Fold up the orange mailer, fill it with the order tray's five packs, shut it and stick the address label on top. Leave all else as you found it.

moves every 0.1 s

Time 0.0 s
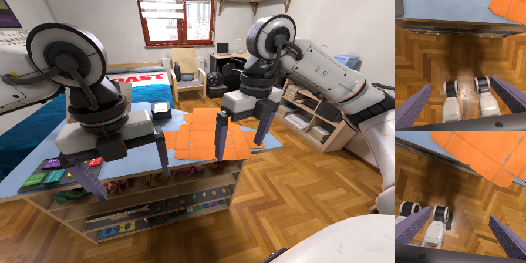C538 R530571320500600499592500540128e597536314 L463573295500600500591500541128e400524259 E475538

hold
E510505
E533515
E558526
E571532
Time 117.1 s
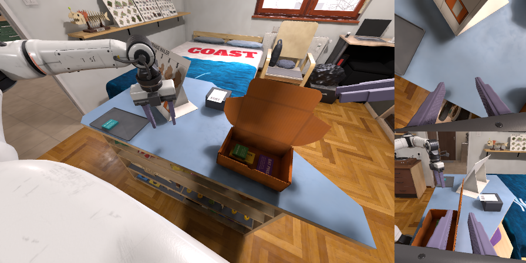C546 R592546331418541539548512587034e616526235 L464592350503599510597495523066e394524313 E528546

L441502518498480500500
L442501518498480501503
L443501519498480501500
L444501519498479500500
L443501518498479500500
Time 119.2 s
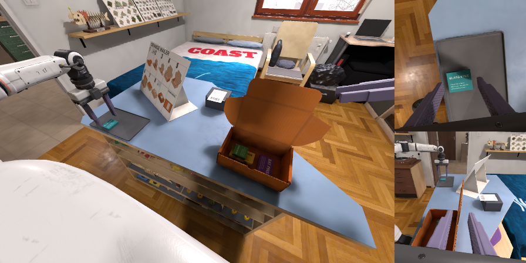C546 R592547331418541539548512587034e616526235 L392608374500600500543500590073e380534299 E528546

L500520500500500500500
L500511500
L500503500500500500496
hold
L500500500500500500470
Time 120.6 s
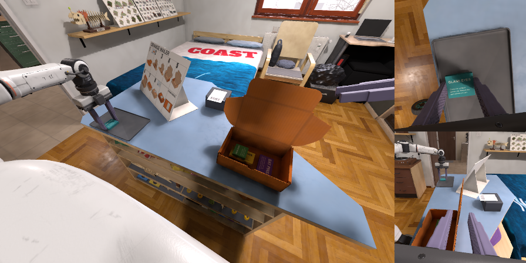C546 R592547331418541539548512587034e616526235 L392614374500600500543500590057e381535300 E528546

L500491499
L501484500
L501479501
L500486500
hold
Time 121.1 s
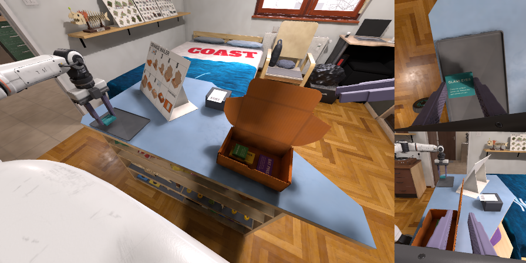C546 R592547331418541539548512587034e616526235 L392606373500600500543500590057e380534299 E528546

hold
L500500500
L500496500
L503475499500501500500
L510456496500503500500
L528465490500510500500
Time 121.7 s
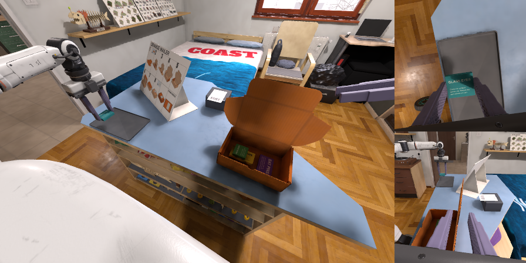C546 R592546331418541539548512587034e616526235 L394596373500600501545499589057e380534299 E528546

L547485484499517500500
L555496481499520500500
L557499481499521499500
L558499480499522499500
L559499479499522499500
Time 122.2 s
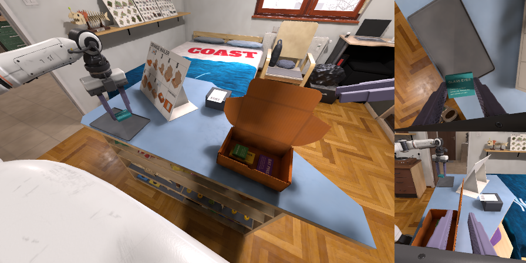C546 R592547331418541539548512587034e616526235 L423592363500600500574500567057e381533301 E528546

L558500479499521499500e513491514
L558500479499521499500e516488518
L557499481500521499500
L557501482500520499500
L557500482499519499500
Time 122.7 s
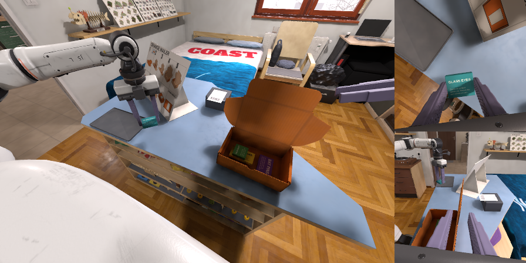C546 R592547331418541539548512587034e616526235 L454592352500600500595500533057e391528311 E528546

L558499481499519500500
L558499480500518500500e537487524
L559499480500516499500e540486522
L559499482500515499500e545489521
L559500482500514499500e549492519
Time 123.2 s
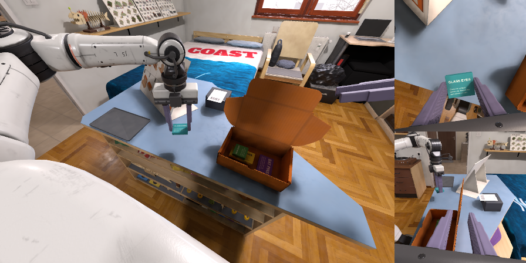C546 R592546331418542539548512587034e616525235 L486591341499600500600501500057e414521324 E528546

L559500481500513499500e550493515
L559500479500512499500
L558501480500511499500
L557502482500510499500
L557501482500510499500
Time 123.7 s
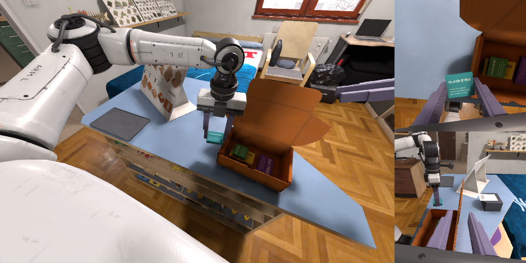C546 R592547331418542539548512587034e616526235 L519591330499600499597501478057e444519330 E528546

L558500482500510499500
L557500482500510499500e555501490
L556502482501511499500e554500485
L556502483501511499500
L553503484501510499500
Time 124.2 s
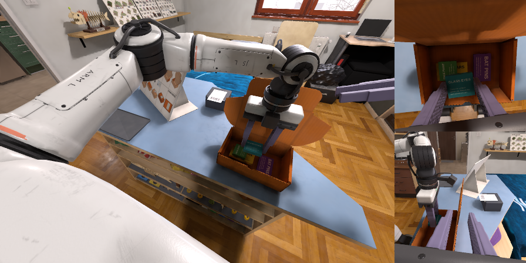C546 R592547331418542539548512587034e616525235 L550592319499600499591501458057e476520323 E528546

L540514488500507499500
L525526492500504499500
L512534498501502499500
L504535501501501499500
L500526501
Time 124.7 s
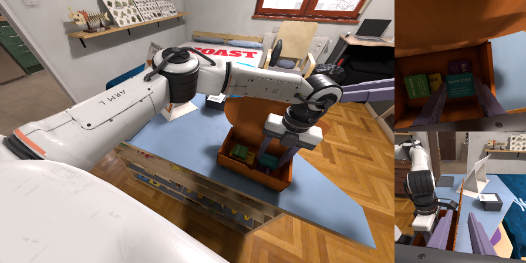C546 R592547331418542539548512587034e616525235 L563606314499600499587500451057e489529317 E528546

L499516501500500499507
L500509500
L500505500500500500514
L500501501500500500510
L500500501
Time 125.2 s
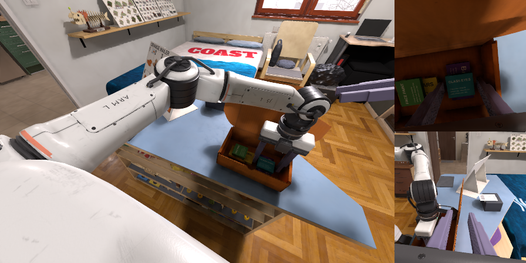C546 R592547331418541539548512587034e616526235 L563611315500600499587500451070e489532317 E528546

hold
hold
hold
L500496500
L500478500
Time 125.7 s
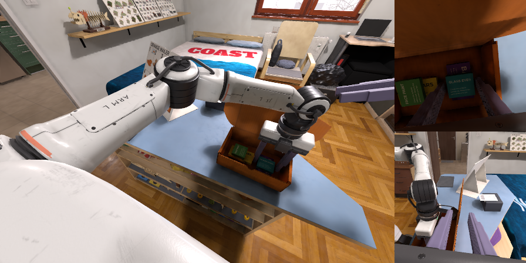C546 R592547331418541539548512587034e616526235 L563611315500600499587499451067e488532317 E528546

L499458501500499500500
L494451504499495500500
L487455508498491500492
L477467515495486500500
L469478520493481501486
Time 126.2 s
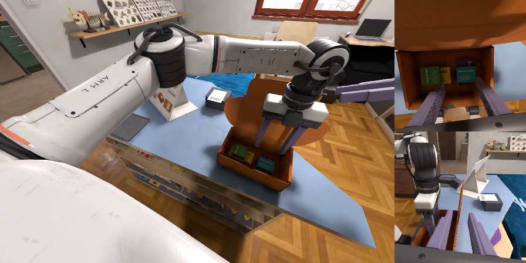C546 R592546331418541539547512587034e616526235 L557588319501600496593497463060e481521320 E528546

L466482522493478501500
L465483522493477500495e463492514
L466482523493478500500
L467482524493478500494
L468483523493478500500
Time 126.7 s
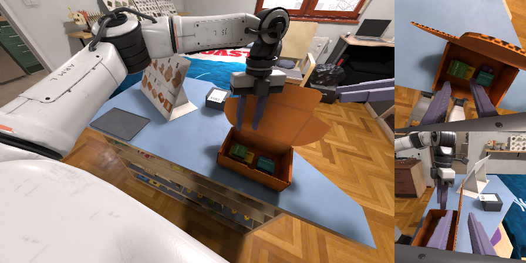C546 R592547331418541539548512587034e616526235 L539578332506599484600495506042e461518327 E528546

L467482523493478501494
L467481523494478501500
L467482522494478500495
L469484522493478500500
L473485524493478500500
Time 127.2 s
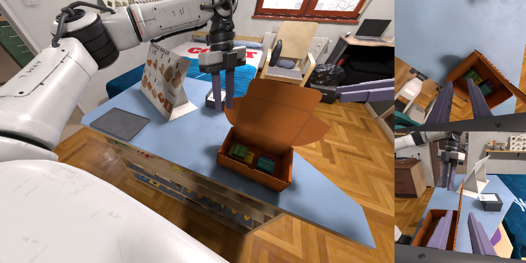C546 R593546331418541539548512587034e616526235 L521568344515596476588499547031e444516329 E528546

L484487524494478500500
L495491524494478501500
L506495524493478500500
L514499524493478500503
L518500524494478500500
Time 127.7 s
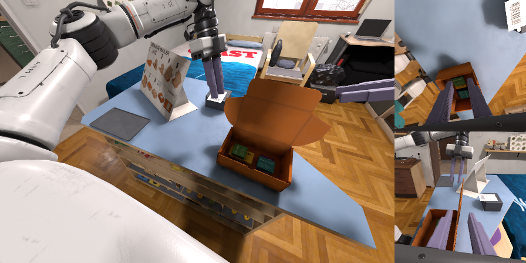C546 R592547331418542539548512587034e616526235 L519564358526592472560507579031e446517329 E528546

L519499522495480500500
L512500514497487500500
L504501505500496500495
hold
L500499500501500500500
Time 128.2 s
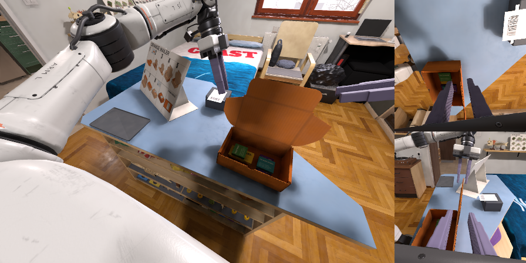C546 R592546331418541539548512587034e616526235 L525564364531591473544512589029e453518329 E528546

hold
L500500500
hold
hold
E491500
E468500
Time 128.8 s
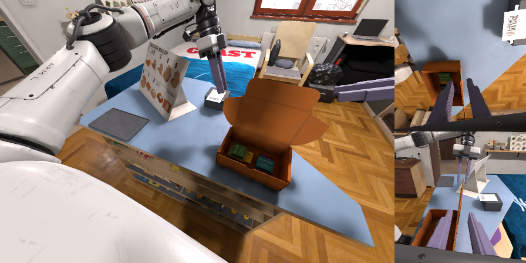C546 R590547332417541537546512588034e616526238 L522564365532591474542511590029e451517328 E527546

E437500
E413500
E407500
E423500
E453500
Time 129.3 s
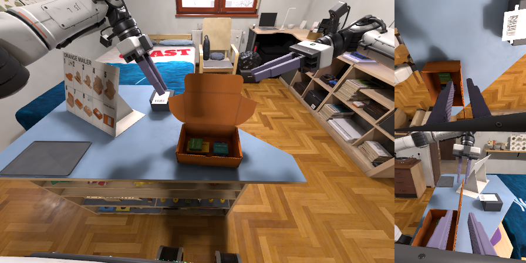C546 R540547361409541500506512599034e602526285 L464564362540591489501511599029e415517300 E503546

hold
hold
hold
hold
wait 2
R489505499500500500503 L505511499500501500500e499501500
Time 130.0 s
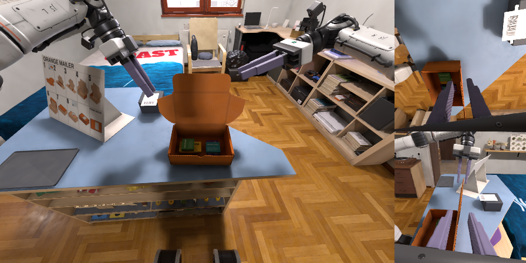C546 R534547363409541496501512599034e600526290 L459564360540591491497511599029e411517296 E500546

R479510498500500500497 L510522497
R475511499 L511526497500502499500
R476509499500501500485 L511525498500502499493
R476509499 L512525499500502500500
R479509499500500501478 L511524499501502500471
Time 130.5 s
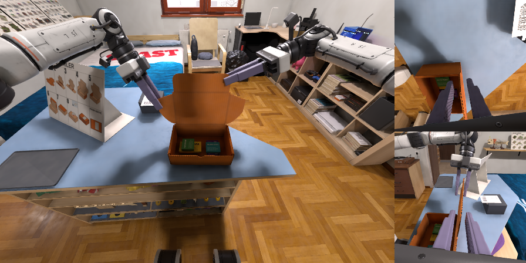C546 R520552362409541496501513599012e599527290 L465578359540591489500511599029e410523297 E500546

R486505499 L507515499
hold
hold
R500502500 L500500501
hold
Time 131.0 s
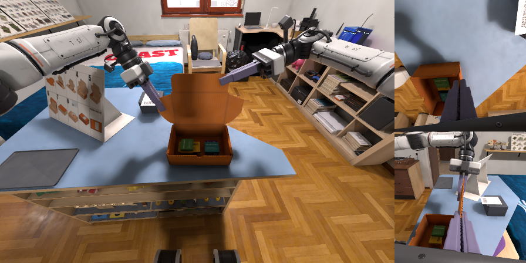C546 R518553362409541496502512599002e599528291 L466581359540591490501511599002e410524297 E500546

R500502499502500500500
R500501495514500499500
R500501491527500499500
R500503488533500499500
R500504489534499499500
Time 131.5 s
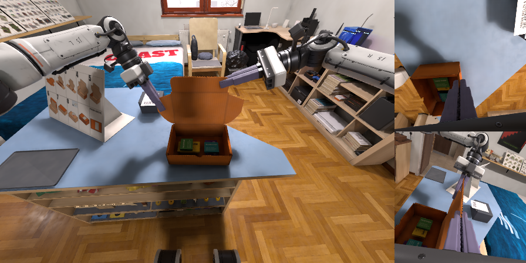C546 R518553358409539514503472596002e611529282 L466581359540591491501510600002e410524297 E500546

R500506490534499499500
R501507491534499499500
R501508491534499499500 L501500499
R501509492534499500500
R501510493534499500500
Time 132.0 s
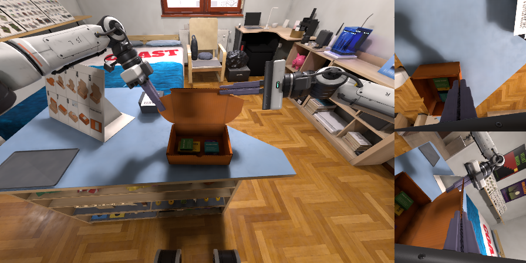C546 R518556353410524535502419559002e623540269 L466580359540591491501510600002e410524297 E500546

R501511495534499499500
R501511496533499499500
R500512497533499499500
R499512499534499499500
R499513500534499500500
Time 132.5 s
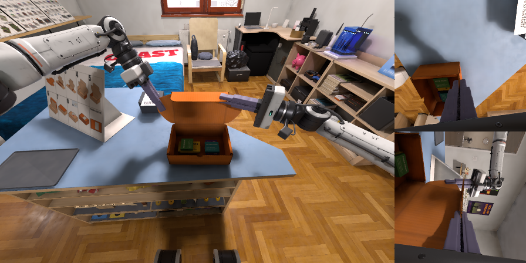C546 R518562351409499542500400499002e623561261 L466581359540591491501510599002e410524296 E500546

R499512502534500500500
R499512503533500500500
R499511505533500499500e472537501
R499511505532500500500e471530505
R499507503520501500500e480518504
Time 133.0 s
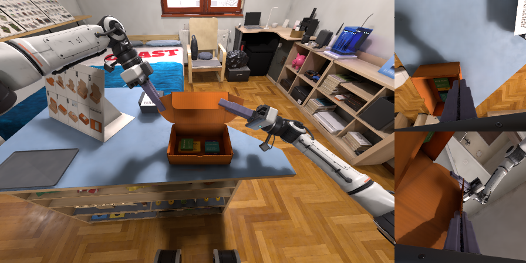C546 R518567352409475534500419442002e609583260 L466580359540591490501510599002e410524296 E500546

R499503501506501500518
R499497497498500500500
R500492493494499500540
R502488491491499499530
R506486490489497498520
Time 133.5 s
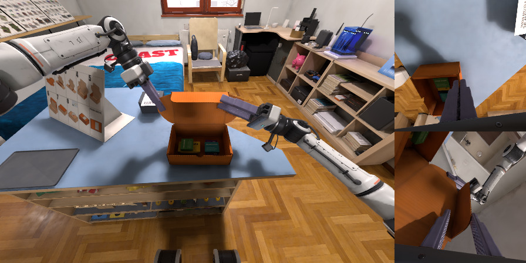C546 R518564349409479535500414449054e611581258 L466581359540591490501511599002e410524297 E500546

R515488489490494497500
R525492489492492496500
R536495492495488494500
R541497495499485492495
R532497499506484486500
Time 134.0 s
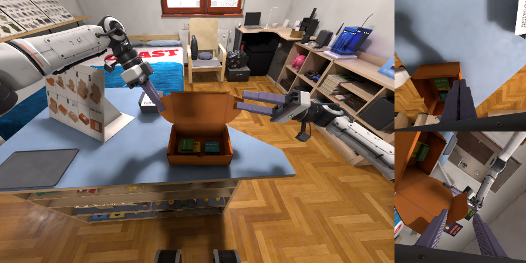C546 R535560344402494517498410457056e620568260 L466581359540591490501511599002e410524297 E500546

R520496502512485481490
R515495504515485479500
R515496505516486478495
R515496506515486478500
R514496506515486478496
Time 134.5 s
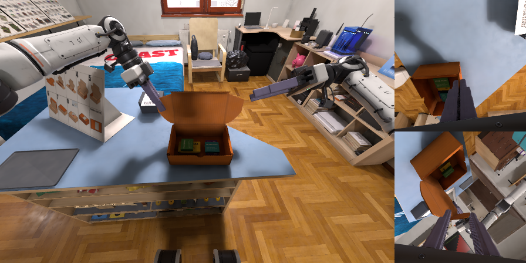C546 R544558347406532494481430431036e613553277 L466581359540591490501511599002e410524297 E500546

R511498507515486478500
R508501508515486478496
R505504510515486478500
R503507511515486478500
R500508512515486478500
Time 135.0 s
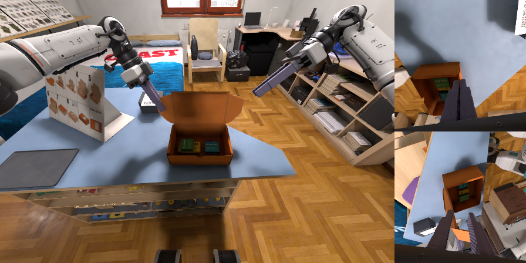C546 R548560351427567486479458411033e600536290 L466581359540591490501511599002e410524297 E500546

R498508513516486479495
R496508515516486479500
R497508515514487480500
R498504509509492487500
hold
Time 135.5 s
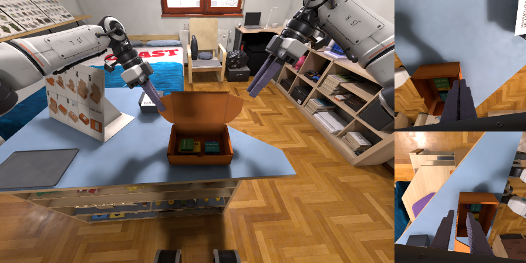C546 R547564358458591492492488401028e590527295 L466581359540591490501511599002e410524297 E500546

hold
hold
R493511501499497501500
R487522501499494501500
R485527500500494500500
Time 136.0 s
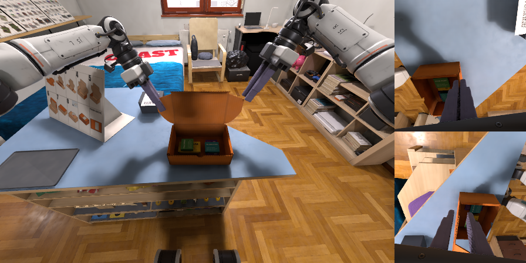C546 R544570358459590489498487401028e588529296 L466581359540591490501511599002e410524297 E500546

R486527499500496500494
R487526498
R488523497
R493513498
R498504500
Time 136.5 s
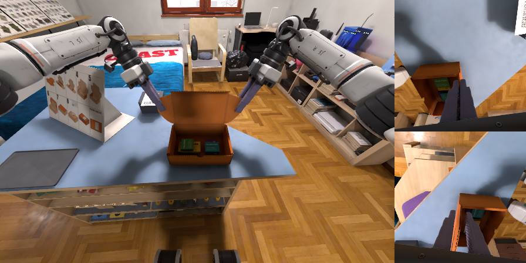C546 R538581357459590488500487401022e588536296 L466581359540591490501511599002e410524297 E500546

hold
R500500500500500500478
hold
hold
hold
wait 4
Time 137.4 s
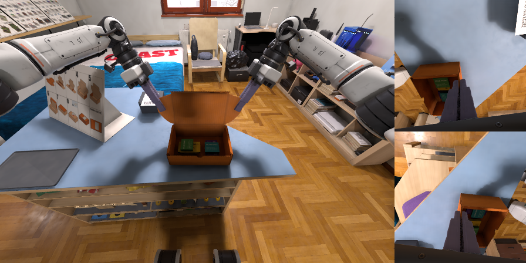C546 R538581357459590489500488401002e588536296 L466581359540591490501511599002e410524297 E500546

R500499496500510499500 L500500497500490501500
R500499492500520498500 L501499493501480502500
R499499489501524498500 L502499491501476502500
R498500490501524498500 L502499491501476502500
R497500490501524498500 L503499491501476502500
